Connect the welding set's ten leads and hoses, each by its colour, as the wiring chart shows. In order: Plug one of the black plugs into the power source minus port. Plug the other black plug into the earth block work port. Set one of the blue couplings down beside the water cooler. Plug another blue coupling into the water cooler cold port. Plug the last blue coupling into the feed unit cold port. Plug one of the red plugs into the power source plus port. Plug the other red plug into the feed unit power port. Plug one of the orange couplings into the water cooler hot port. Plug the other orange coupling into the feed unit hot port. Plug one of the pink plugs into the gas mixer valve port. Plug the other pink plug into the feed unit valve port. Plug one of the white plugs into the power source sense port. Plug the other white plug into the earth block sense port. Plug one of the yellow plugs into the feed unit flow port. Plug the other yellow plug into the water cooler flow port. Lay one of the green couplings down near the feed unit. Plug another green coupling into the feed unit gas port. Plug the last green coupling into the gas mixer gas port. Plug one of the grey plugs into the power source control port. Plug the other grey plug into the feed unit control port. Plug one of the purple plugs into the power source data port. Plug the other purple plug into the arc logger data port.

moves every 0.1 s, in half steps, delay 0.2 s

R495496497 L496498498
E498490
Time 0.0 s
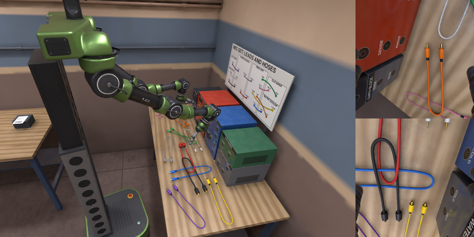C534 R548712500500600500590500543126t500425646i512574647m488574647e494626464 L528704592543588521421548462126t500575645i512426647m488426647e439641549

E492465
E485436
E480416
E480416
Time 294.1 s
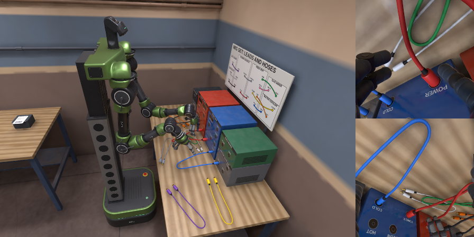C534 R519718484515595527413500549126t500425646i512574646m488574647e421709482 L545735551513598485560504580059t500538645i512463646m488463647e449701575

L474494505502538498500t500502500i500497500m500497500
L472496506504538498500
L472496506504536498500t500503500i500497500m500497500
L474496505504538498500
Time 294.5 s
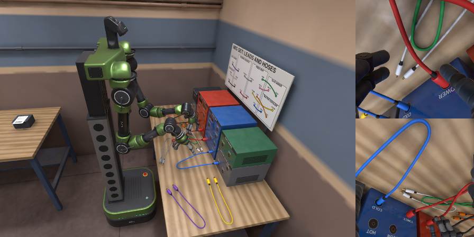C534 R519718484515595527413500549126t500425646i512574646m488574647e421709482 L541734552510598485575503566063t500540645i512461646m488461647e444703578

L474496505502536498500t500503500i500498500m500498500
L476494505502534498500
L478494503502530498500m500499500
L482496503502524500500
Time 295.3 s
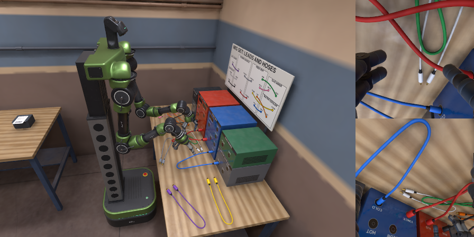C534 R519718484515595527413500549126t500425646i512574646m488574647e421709482 L535733553506599485593500537069t500544645i512458646m488458647e437706581

hold
Li500499500m500499500
Lt500505502i500495502m500495501
Lt500514503i500485502m500485502
Lt500522502i500479502m500475501
Lt500526499i500474499m500474499
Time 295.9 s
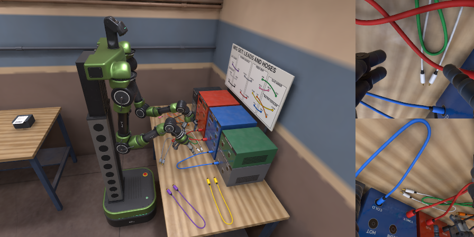C534 R519718484515595527413500549126t500425646i512574646m488574647e421709482 L534733553506599485593500536074t500546646i512455647m488455647e437706581

Li500481498m500481498
Li500488498
hold
hold
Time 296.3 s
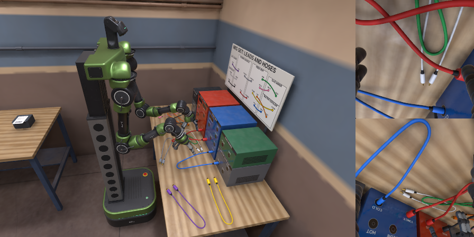C534 R519718484515595527413500549126t500425646i512574646m488574647e421709482 L534733553506599485593500536126t500573646i512429647m488428647e437706581

B500501500
B500508500
B500520500
B499534500
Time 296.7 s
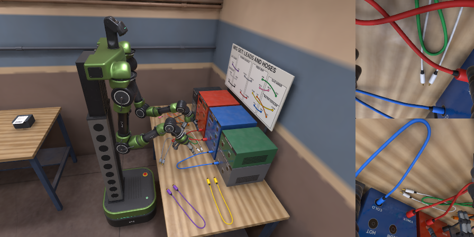C534 R519718485515595528413500549126t500425646i512574646m488574647e421709483 L534733554506599485593500536126t500575646i512426647m488426647e437706582

B499546500
B499554501
B499558501
B499559501
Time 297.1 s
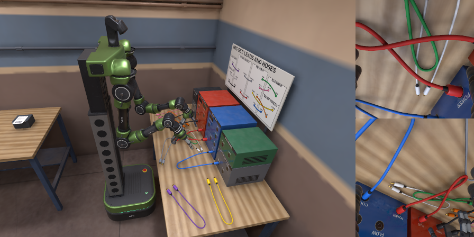C534 R515718504515595527413500549126t500425646i512574646m488574647e417709501 L530733573506599485593500536126t500575646i512426647m488426647e433706601

B499555500
B499547500
B499536500
B499523500
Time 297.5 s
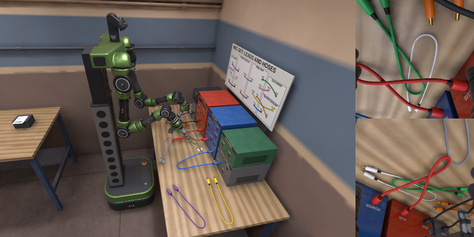C534 R510718528515595527413500549126t500425646i512574646m488574647e412709525 L525733597506599485593500536126t500575646i512426647m488426647e428706624

B500509500
hold
hold
hold
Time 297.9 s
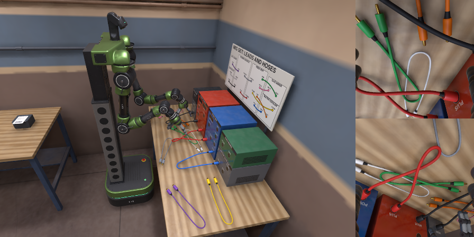C534 R509718533515595527413500549126t500425646i512574646m488574647e411709531 L524733603506599485593500536126t500575646i512426647m488426647e427706630

hold
hold
hold
hold
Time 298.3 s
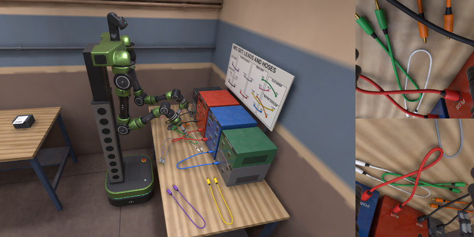C534 R509718533515595527413500549126t500425646i512574646m488574647e411709530 L524733602506599485593500536126t500575646i512426647m488426647e427706630

hold
L498502498t500498500i500501500m500501500
L498508500500502500500t500495502i500505502m500504502
L500520500t500497500i500504500m500504500
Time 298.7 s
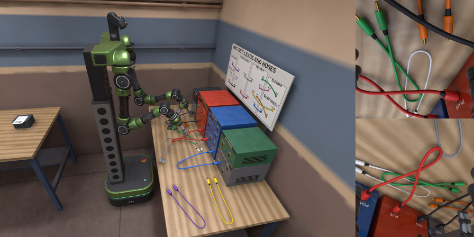C534 R509718533515595527413500549126t500425646i512574646m488574647e411709531 L524733602506599485593500536126t500574646i512426647m488426647e427706630

L502530500500504500500t500492500i500508500m500509500
L504538500502506500500t500491499i500509499m500510499
L504544500502508500500t500490499i500510499m500509499
L504548498502508500500t500490499i500510499m500510499
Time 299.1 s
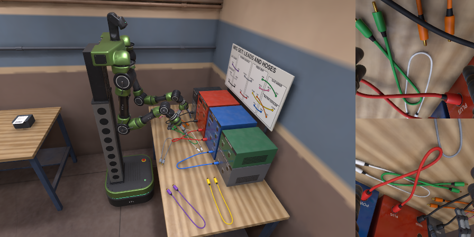C534 R509718533515595527413500549126t500425646i512574646m488574647e411709530 L525737602505599485594500535115t500566646i512434647m488435647e426706630

L504550498502508500500t500490500i500511500m500511500
L504550498500508500500t500489500i500511500m500511500
L504548498500508500500t500488500i500512500m500512500
L502546498500508500500t500489497i500512496m500512496
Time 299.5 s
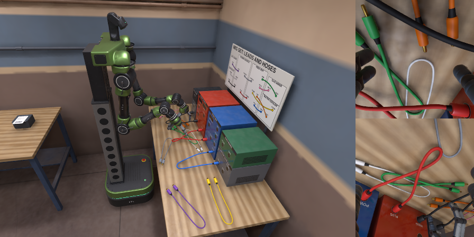C534 R509718533515595527413500549126t500425646i512574646m488574647e411709530 L526745601504599486595500530090t500554646i512447647m488447647e426706630

L502540498t500489492i500512492m500512492
L500532498502504500500t500488486i500513486m500513486
L500520500t500488486i500512487m500511487
L500512500500502500500t500489490i500510491m500510491
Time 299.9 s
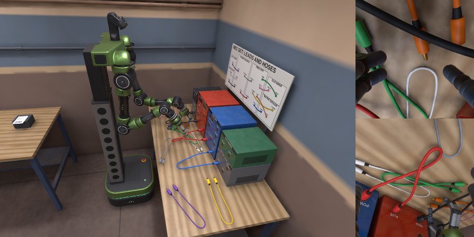C534 R509718533515595527413500549126t500425646i512574646m488574647e411709530 L526752601504599486596500527060t500540639i512463639m488463639e425706630

Lt500499500i500499500m500499500
Lt500493496i500504497m500504497
Lt500495499i500504499m500504499
Lt500493496i500505497m500505497
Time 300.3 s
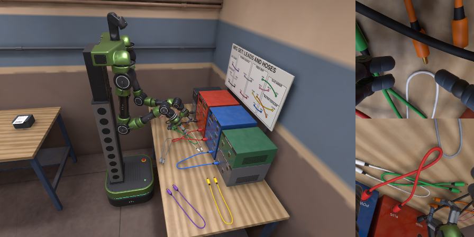C534 R509718533515595527413500549126t500425646i512574646m488574647e411709530 L526754601503599486597500526045t500532631i512469632m488469633e426706630

Lt500498500i500503500m500503500
Lt500495498i500504499m500504499
L498502502t500499500i500501500m500501500
L498506502t500501501
L498510504i500499501m500499501
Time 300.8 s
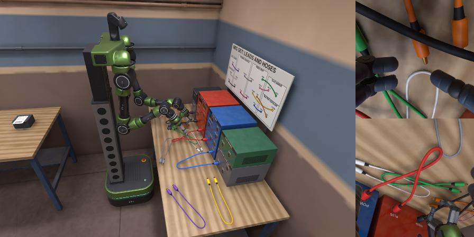C534 R509718533515595527413500549126t500425646i512574646m488574647e411709530 L526754601503599486597500526032t500524628i512476630m488475630e426706630

L498512504
L498512504
L498510504
L498510504
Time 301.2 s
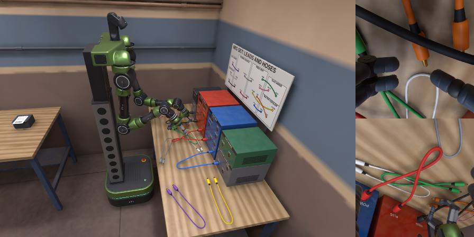C534 R509718533515595527413500549126t500425646i512574646m488574647e411709530 L526756601503599486597500526034t500526629i512475631m488475631e425706631

L498512504
L498512504
L498512502
L500512502
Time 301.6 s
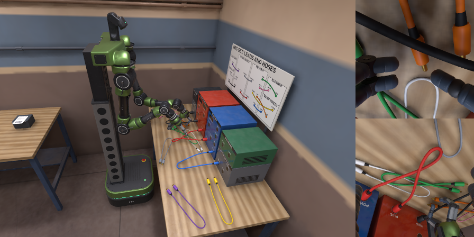C534 R509718533515595527413500549126t500425646i512574646m488574647e411709530 L526757602503599486597500526034t500526629i512475631m488475631e425706631

L500512504
L500510504
L498510502
L498510500
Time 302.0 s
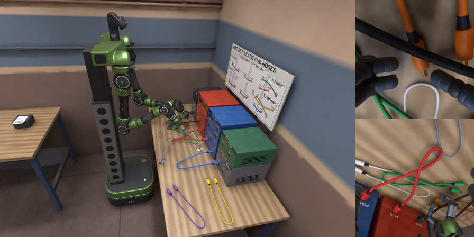C534 R509718533515595527413500549126t500425646i512574646m488574647e411709530 L527760602503599486597500526034t500526629i512475631m488475631e425706631

L498510500
L498508500
L498506500
L494504500
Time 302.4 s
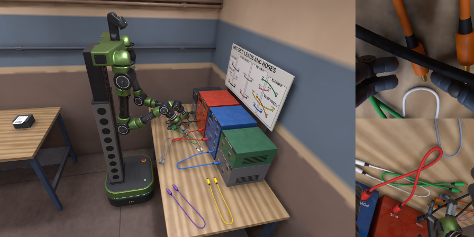C534 R509718533515595527413500549126t500425646i512574646m488574647e411709530 L527761602503599486597500526034t500526629i512475631m488475631e425706631

L490502501
L486500501
L484500501498500498500
L484500501
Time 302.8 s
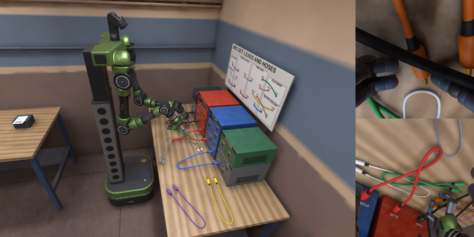C534 R509718533515595527413500549126t500425646i512574646m488574647e411709530 L526762602503599486597500526034t500526629i512475631m488475631e424706631

L486498501
L486498501
L486498501498500500500
L484498503
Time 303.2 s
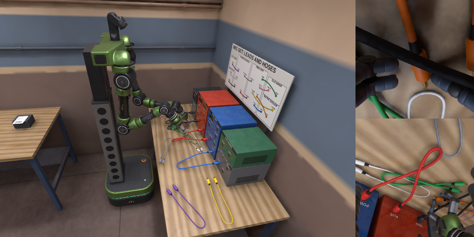C534 R509718533515595527413500549126t500425646i512574646m488574647e411709530 L524762602504599486597500526035t500526629i512475631m488475631e422707632

L484498503
L484498503498500498500
L486498501
L488500501
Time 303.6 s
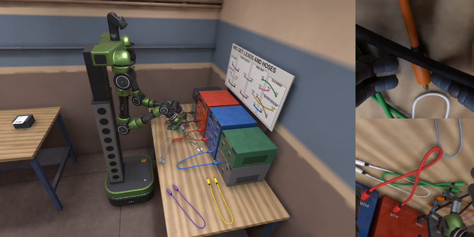C534 R509718533515595527413500549126t500425646i512574646m488574647e411709530 L522762603504599485597500526035t500526629i512475631m488475631e420707632

L492500500498500500500
hold
hold
hold
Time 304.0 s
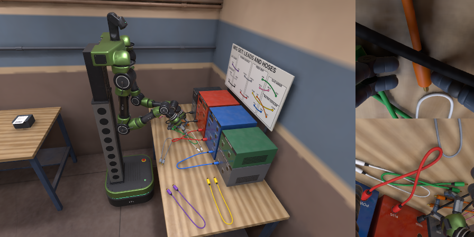C534 R509718533515595527413500549126t500425646i512574646m488574647e411709530 L520762603505599484597500526035t500526629i512475631m488475631e418708633

hold
Lt500499500i500501500m500501500
Lt500498499
L500498504498496498500t500496498i500503499m500503499
L502498506496494498500t500498500i500501500m500501500
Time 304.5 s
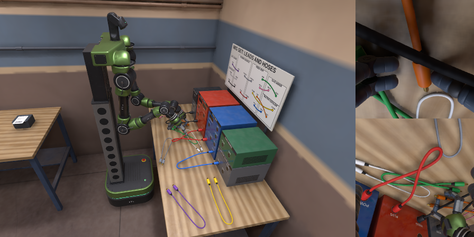C534 R509718533515595527413500549126t500425646i512574646m488574647e411709530 L520762603504599484597500526034t500526629i512475631m488475631e418708633

L502498508496492498500t500496499i500503499m500503499
L502498506496492498500t500500501i500501500m500501500
L502498506496492498500t500496499i500504499m500504499
L500500506496494498500t500499500i500501500m500501500
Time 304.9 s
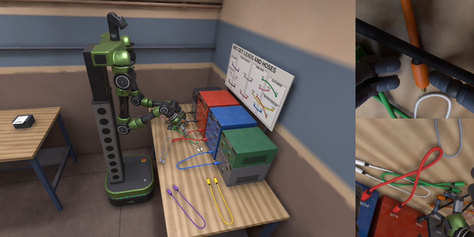C534 R509718533515595527413500549126t500425646i512574646m488574647e411709530 L521762603506598482596500529029t500523628i512477630m488477630e418708633

Lt500496498i500503499m500503499
L498502504t500502502i500499501m500500501
L498502502
L498498502m500499501
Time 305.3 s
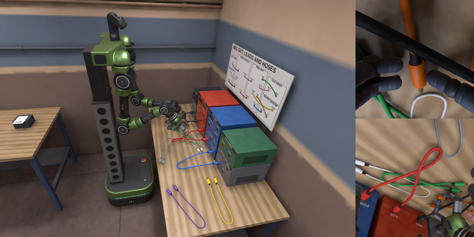C534 R509718533515595527413500549126t500425646i512574646m488574647e411709530 L521762604507598481595499531024t500521628i512480630m488479630e418708633

Lt500502501
hold
hold
hold
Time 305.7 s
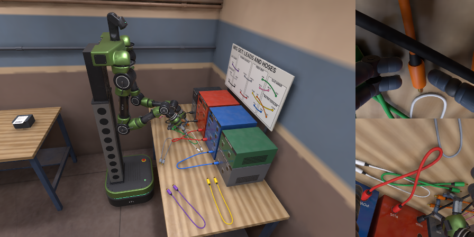C534 R509718533515595527413500549126t500425646i512574646m488574647e411709530 L521762604507598481595499531028t500523630i512478631m488479631e418708633

hold
Lt500499500
L500500500
L500502500
L500502498t500500499
L500502498
L500502498
L500502500
L500504500
